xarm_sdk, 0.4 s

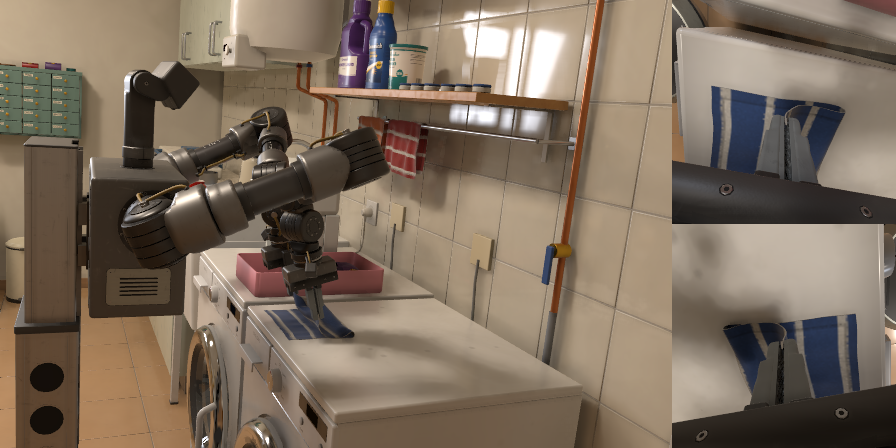R 438 -101 908, 25 0 -97, -97 0 -25, 3. L 435 83 908, 25 0 -97, 97 0 25, 2. Base. Camera -55 -1429 1375, 36 92 -18, 93 -35 8
right.set_servo_cartesian([437.7, -101.1, 907.7, -165.6, 0.2, -90.0])
right.set_gripper_position(23)
left.set_servo_cartesian([435.0, 82.8, 907.5, 165.7, 0.0, 90.0])
left.set_gripper_position(19)
base.move(0.0, 0.0, 0.0)

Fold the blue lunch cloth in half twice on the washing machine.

right.set_servo_cartesian([432.9, -100.3, 903.8, -165.1, 0.0, -90.0])
right.set_gripper_position(45)
left.set_servo_cartesian([430.0, 83.5, 903.6, 165.2, 0.0, 90.1])
left.set_gripper_position(0)
